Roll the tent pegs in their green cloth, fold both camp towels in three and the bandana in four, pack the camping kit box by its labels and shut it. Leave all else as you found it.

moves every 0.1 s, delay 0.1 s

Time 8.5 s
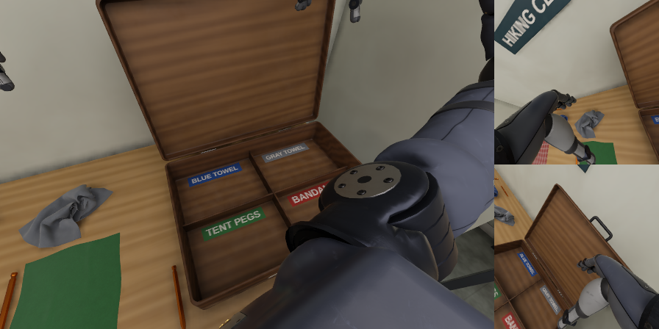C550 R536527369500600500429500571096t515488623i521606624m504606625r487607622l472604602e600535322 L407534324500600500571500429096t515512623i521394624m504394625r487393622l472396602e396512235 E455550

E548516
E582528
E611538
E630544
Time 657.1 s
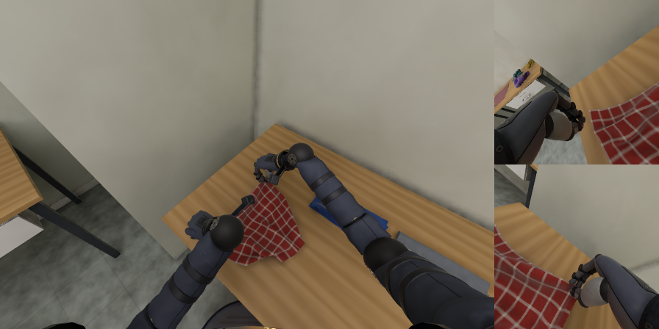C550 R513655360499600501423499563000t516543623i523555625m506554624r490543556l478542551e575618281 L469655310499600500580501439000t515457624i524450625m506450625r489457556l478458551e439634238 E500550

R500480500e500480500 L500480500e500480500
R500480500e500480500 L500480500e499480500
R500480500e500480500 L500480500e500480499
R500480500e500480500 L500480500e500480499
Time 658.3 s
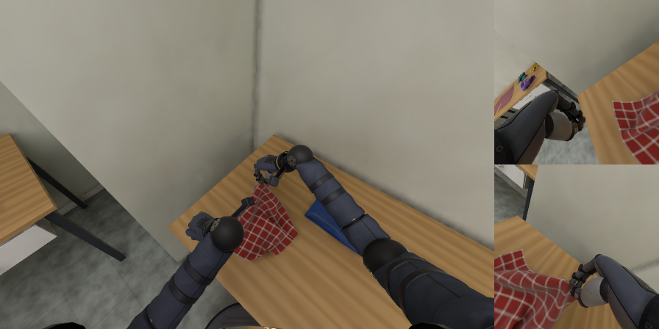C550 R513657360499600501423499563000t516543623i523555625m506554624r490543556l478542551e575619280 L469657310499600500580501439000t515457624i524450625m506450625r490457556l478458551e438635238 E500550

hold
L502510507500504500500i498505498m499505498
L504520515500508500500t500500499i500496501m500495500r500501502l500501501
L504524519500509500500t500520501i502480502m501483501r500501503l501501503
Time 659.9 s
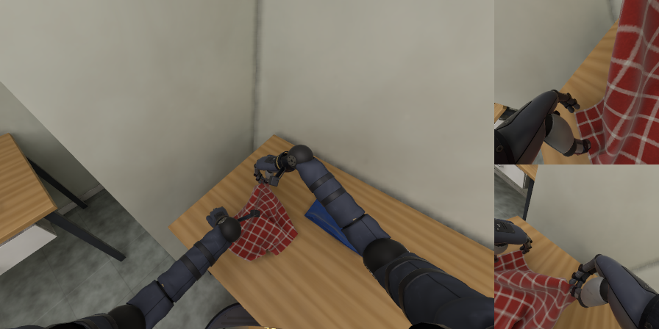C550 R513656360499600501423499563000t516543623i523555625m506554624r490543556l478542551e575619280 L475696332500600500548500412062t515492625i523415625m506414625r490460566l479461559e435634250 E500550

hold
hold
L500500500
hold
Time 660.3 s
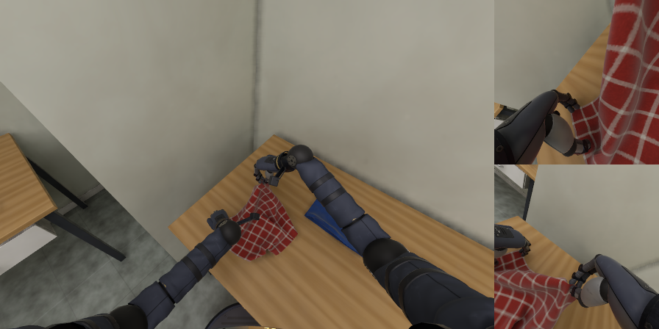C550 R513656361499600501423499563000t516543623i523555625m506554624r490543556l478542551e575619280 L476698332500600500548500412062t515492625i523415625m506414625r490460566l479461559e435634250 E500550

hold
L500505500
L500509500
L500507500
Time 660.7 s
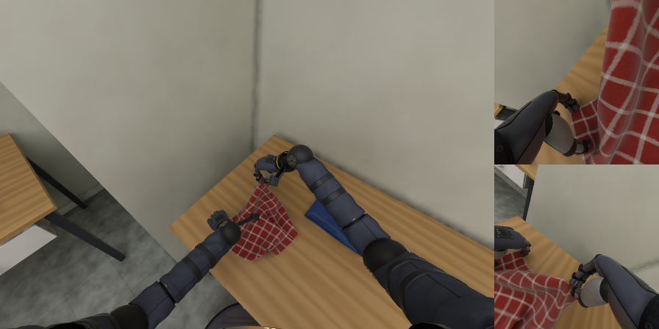C550 R513656360499600501423499563000t516543623i523555625m506554624r490543556l478542551e575619280 L476700332500600500548500412062t515492625i523415625m506415625r490460566l479461559e436634250 E500550

hold
hold
Lt500496500i501504500m500504501
Lt500495500
Li500505500m500505500
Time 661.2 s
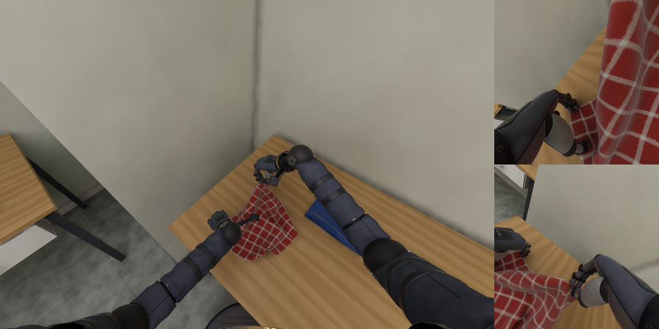C550 R513656361499600501423499563000t516543623i523555625m506554624r490543556l478542551e575619280 L476700333500600501548501412058t515490624i524418625m506417625r490460566l479461559e436634250 E500550

Lt500495500i500504500m500505500
hold
Lt501496500
Lt501496500i500503500m500502500
Lt501491499i499505499m500504499r500500497l500499498
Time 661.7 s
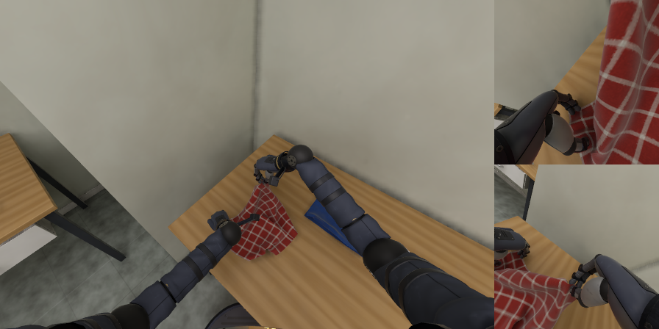C550 R513656361499600501423499563000t516543623i523555625m506554624r490543556l478542551e575619281 L476700333500600501548501412050t515487624i524421625m506421625r490460566l479461559e436634250 E500550

Lt501487498i499508499m500507498l501500497
Lt501487498i499507499m500507499r500500497l501500497
Lt501490499i500506500m500506500r500500497l501499498
Lt500493500i500506500m500505500l500500498
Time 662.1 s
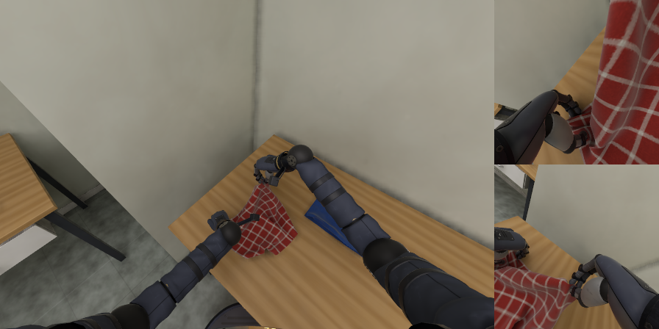C550 R513656361499600501423499563000t516543623i523555625m506554624r490543556l478542551e575619280 L476700333500600501548501412030t516474623i523429624m506429624r490460563l479461556e436634250 E500550

Lt500495500i500506500m500505500r500500497l500500498
L500502498t500495499i500506499m500505499l500500498
Lt500498500i500504500m500504500r500499497l500499498
Lt500501500l500499498
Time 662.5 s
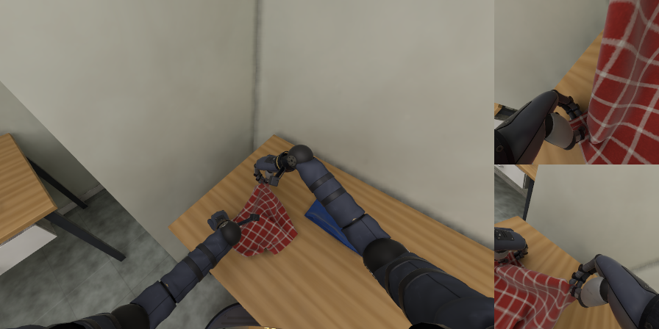C550 R513656361499600501423499563000t516543623i523555625m506554624r490543556l478542551e575619280 L476700333500600501548501412016t516467622i523436624m506435623r490460559l479460554e436634250 E500550

Lt499503501i500500501m500500501
Li500500501m500500501r500499500l500499500
Lt499503501r500499501l500500502
Lr500500503
Lt500497500i500502500m500502500l501501503
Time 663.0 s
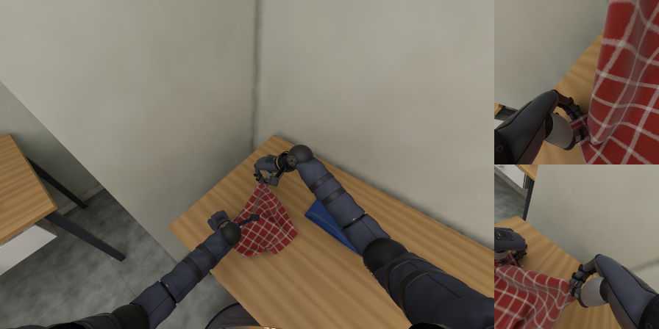C550 R513656361499600501423499563000t516543623i523555625m506554624r490543556l478542551e575619281 L476700333500600501548501412019t515471624i523437625m506436625r490458559l478459554e436634250 E500550

Lt501492498i500504499m500504499r500500501l501500501
Lt501489497i500506498m500506498r500499498l500499499
Li500505499l500499498
Lm500503499r500499497l500499498
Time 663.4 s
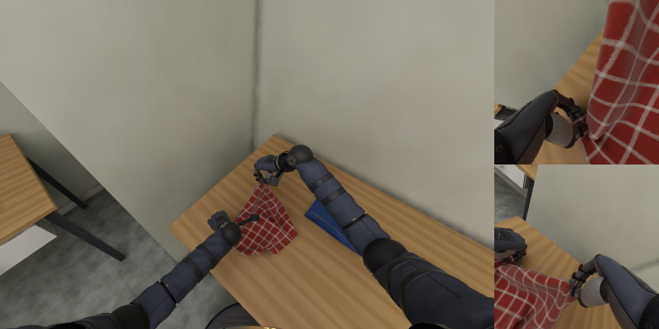C550 R513656360499600501423499563000t516543623i523555625m506554624r490543556l478542551e575619280 L476700332500600501548501412006t516463622i523441624m506441623r490458559l478459554e436634250 E500550

Li499503500l500499498
Lt500496499i499503499m500503499r500499498
Ll500500499
Li500503499
Lt501495499m500502500
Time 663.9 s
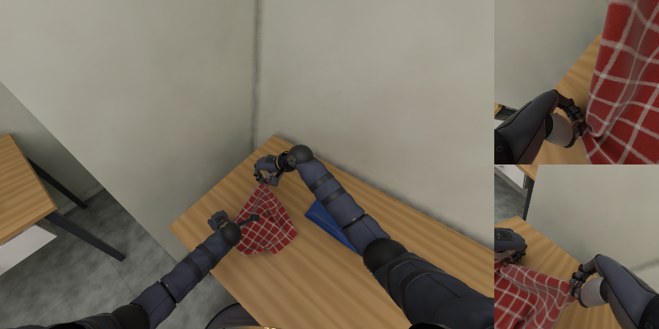C550 R513656361499600501423499563000t516543623i523555625m506554624r490543556l478542551e575619280 L476700332500600501548501412004t515462622i523443624m506442623r490457557l478458551e436634250 E500550

hold
Li500503499m500503499r499500499
Li499504499m500503499
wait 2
L499498500t501494498
L500495500
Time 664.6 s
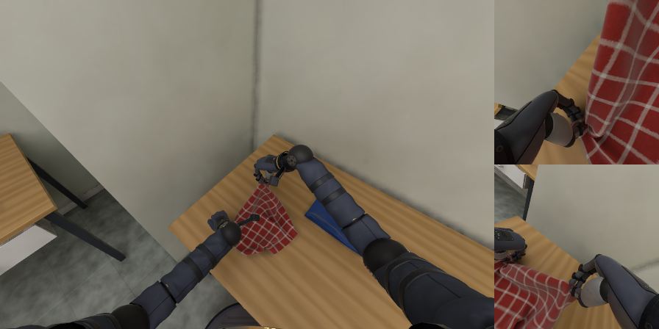C550 R513656361499600501423499563000t516543623i523555625m506554624r490543556l478542551e575619280 L476700332500600501548501412004t515462622i523443624m506443624r489457556l478458551e436634250 E500550

L500493500
L500492500
L500491500e496499502
L501492501m500503499
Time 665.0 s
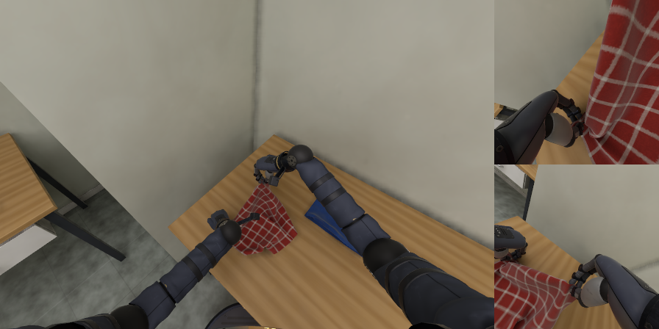C550 R513656360499600501423499563000t516543623i523555625m506554624r490543556l478542551e575619280 L476697332500600500548500412003t515461622i523443624m506443624r489457556l478458551e435634250 E500550

L500495501
hold
Lt501494499i500504499
hold
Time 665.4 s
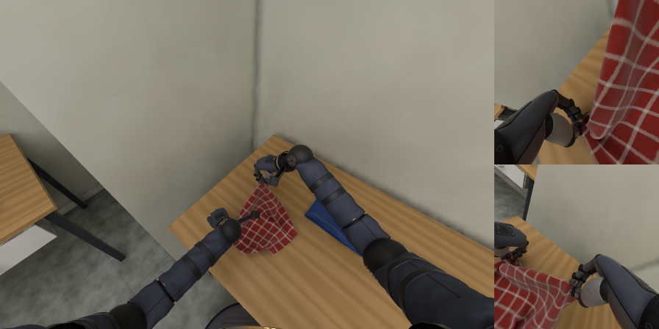C550 R513656360499600501423499563000t516543623i523555625m506554624r490543556l478542551e575619280 L476695333500600500548500412003t515461622i523443624m507443624r489457556l478458551e435634250 E500550

R500499499 L500498500m499503499
R502497497500503500500 L498489498500501500500t501493498i499505499m499504499
R505495495500505500500 L496479497
R506494493500506500500 L494474496500501500500
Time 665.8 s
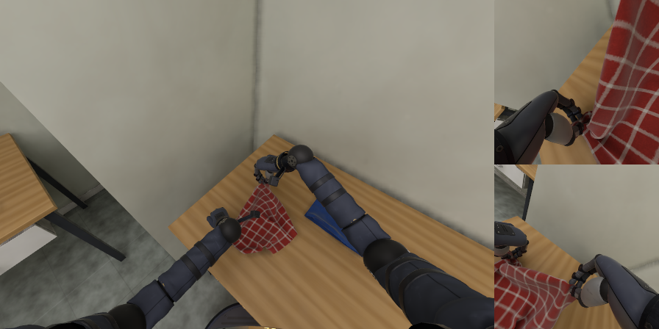C550 R514656360499600501424499566000t516543623i523555625m506554624r490543556l478542551e576620279 L475692332500600500547500412003t515461623i523444625m506443624r489457556l478458551e433634249 E500550

R506493493500506500500 L494473496500502500500i499505498m500505498
R505494493500506500500 L495473496500502500500t501492498e484497503
R506494493500506500500 L495474496500502500500e484496505
R506493493500507500500 L495476497500503500500e488497502
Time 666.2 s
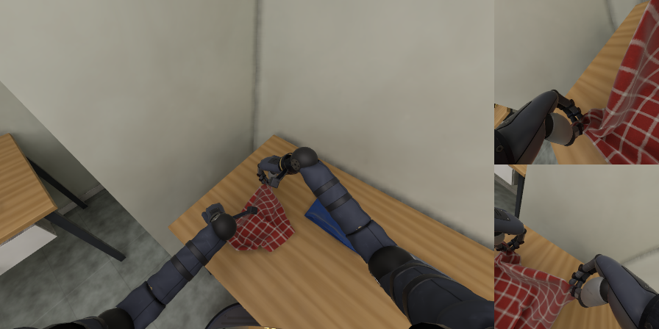C550 R516653357499600501431499572000t516543623i523555625m506554624r490543556l478542551e578621276 L473680331500600501545501411002t514461623i523444625m506444624r489457556l478458551e427633249 E500550

R507492492500508500500 L496477497500504500500i499506498e490498500
R508491491500508500500 L496477497501504501500e490498501
R508491491500508500500 L496477497501504501500m500504499
R508491491501508500500 L496478497500505500500t502492498
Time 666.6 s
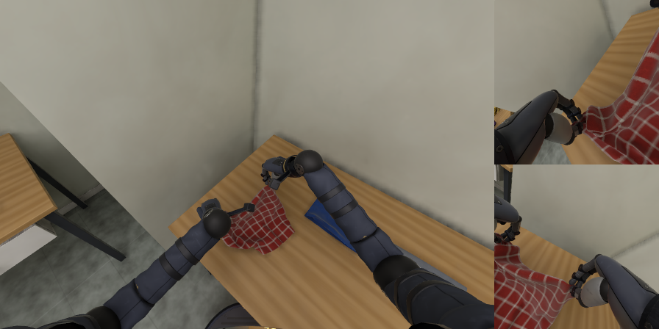C550 R519649353499600501440499580000t516543623i523555625m506554624r490543556l478542551e580623271 L471670329499600502540502408000t514460623i523445625m506445624r489457556l478458551e423632249 E500550

R507491492501508500500 L496478498500505500500
R507491492500508500500 L496478498501505500500t502492497
R508491491500508500500 L496478497501504500500t502491497i499507498m500504498
R508491491501508501500 L497477497500504500500
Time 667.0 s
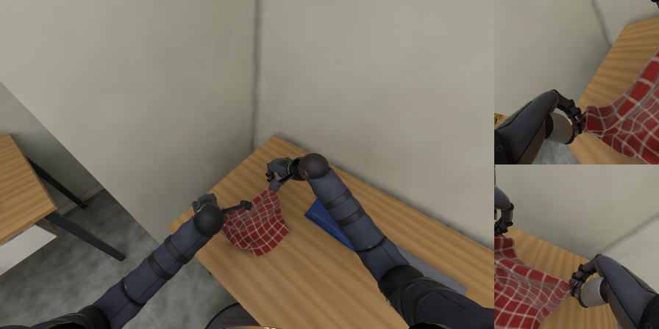C550 R523645349499600502450498587000t516543623i523555625m506554624r490543556l478542551e582624267 L469660328499600503533503406000t514460623i523444625m506446624r489457556l478458551e419631250 E500550

R508490491501509501500 L497477498500505501500
R508490488501510500500 L497477500501506501500
R508488484501511500500 L498476502502507500500e490494510
R508487482501511500500 L499476503502508500500
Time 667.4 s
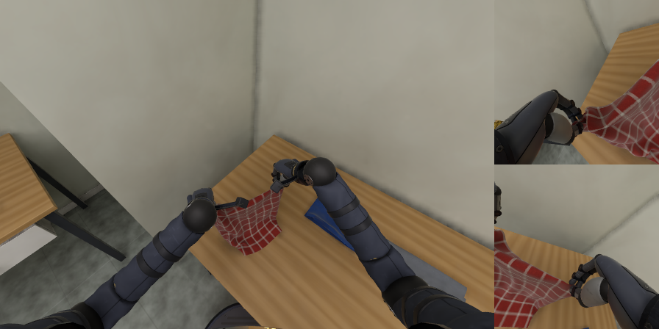C550 R526641345498600504463495593000t516543623i523555625m506554624r490543556l478542551e582626262 L468649328499600504525504403000t514460623i523445625m507446624r489457556l478458551e415629253 E500550

R507487482501511500500 L498476503501508500500
R507488482501511500500 L499476504501508500500
R508488482501511500500 L499476504502508500500
R508487483502511500500 L499476503502508500500
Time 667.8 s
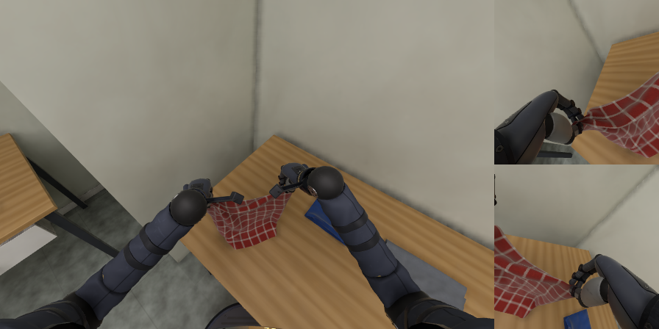C550 R530635337499600507480493598000t516543623i523555625m506554624r490543556l478542551e582628256 L468639329499600507513507401000t514460623i523445625m507446624r489457556l478458551e412626258 E500550

R507488484502511500500 L499477503501507500500
R504493490 L499486502501504500500
R501498497500502500500
hold
